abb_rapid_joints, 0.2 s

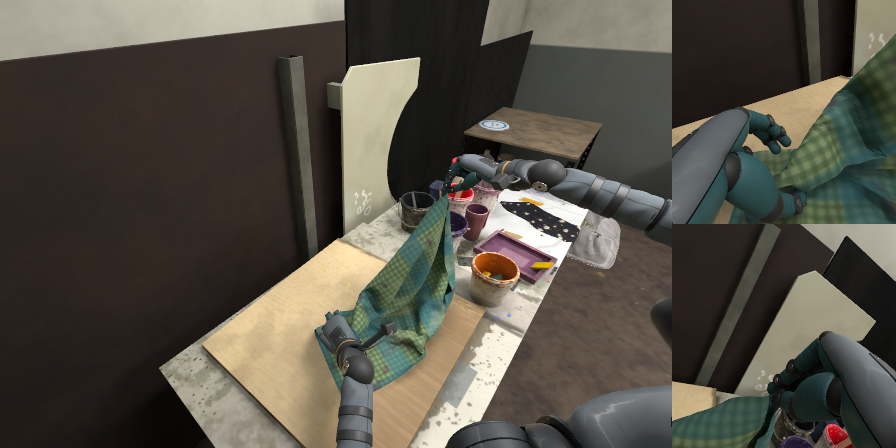R joints 106 18 -94 65 -103 30 -142, 653 48 396, 40 40 -83, 77 34 53, 0, tips 15 42 124, 24 47 125, 5 48 125, -10 43 56, -22 42 51. L joints -7 33 2 111 6 -44 65, 492 310 74, 53 -24 -81, -73 -61 -30, 52, tips 15 -14 124, 23 -81 125, 6 -80 125, -10 -41 66, -21 -39 60. Torso joints 650. Camera -48 347 803, 81 -2 -58, -5 -100 -3
T_ROB_R: MoveAbsJ [106.4,18.5,-94.0,65.5,-102.5,30.4,-141.9], vmax, fine, tool0;
T_ROB_R: g_MoveTo 0.0;
T_ROB_R: Set_thumb [14.6,41.9,124.4];
T_ROB_R: Set_index [23.8,47.4,124.8];
T_ROB_R: Set_middle [5.3,47.8,125.3];
T_ROB_R: Set_ring [-9.9,43.1,55.8];
T_ROB_R: Set_little [-21.8,41.7,50.7];
T_ROB_L: MoveAbsJ [-7.4,33.3,2.1,110.6,6.4,-44.0,65.4], vmax, fine, tool0;
T_ROB_L: g_MoveTo 51.8;
T_ROB_L: Set_thumb [14.7,-13.5,124.2];
T_ROB_L: Set_index [23.3,-80.6,125.4];
T_ROB_L: Set_middle [5.9,-80.1,125.0];
T_ROB_L: Set_ring [-9.9,-40.7,66.0];
T_ROB_L: Set_little [-21.0,-38.7,59.6];
Set_torso [649.5];

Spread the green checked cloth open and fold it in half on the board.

T_ROB_R: Set_thumb [16.9,60.4,117.4];
T_ROB_R: Set_index [20.6,39.1,121.2];
T_ROB_R: Set_middle [5.2,39.6,121.0];
T_ROB_R: Set_ring [-10.3,42.7,55.9];
T_ROB_R: Set_little [-21.2,40.9,51.4];
T_ROB_L: MoveAbsJ [-10.4,37.4,5.2,116.6,9.8,-47.8,66.7], vmax, fine, tool0;
T_ROB_L: Set_thumb [14.8,-13.6,124.3];
T_ROB_L: Set_index [23.3,-80.8,125.4];
T_ROB_L: Set_middle [5.9,-80.1,124.9];
T_ROB_L: Set_ring [-9.9,-40.8,66.1];
T_ROB_L: Set_little [-20.6,-38.6,59.5];
